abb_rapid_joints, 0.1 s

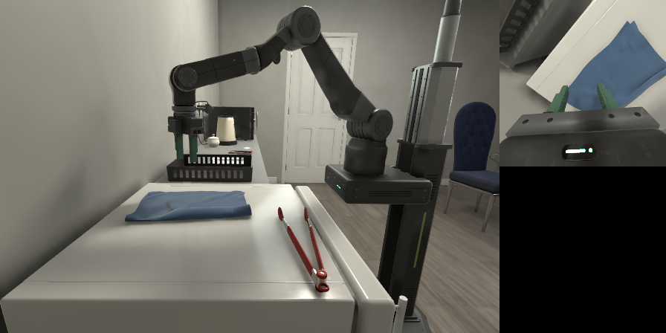R joints -21 56 51 0 73 -29, 701 181 968, 1 0 -100, -77 64 0, 55. Torso joints 481. Camera 515 920 1124, -1 -97 -24, -100 1 1
MoveAbsJ [-21.4,56.0,50.5,-0.1,73.1,-29.1], vmax, fine, tool0;
g_MoveTo 54.9;
Set_torso [480.6];

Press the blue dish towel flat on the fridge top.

MoveAbsJ [-21.6,50.3,58.1,0.3,71.7,-29.0], vmax, fine, tool0;
g_MoveTo 58.9;
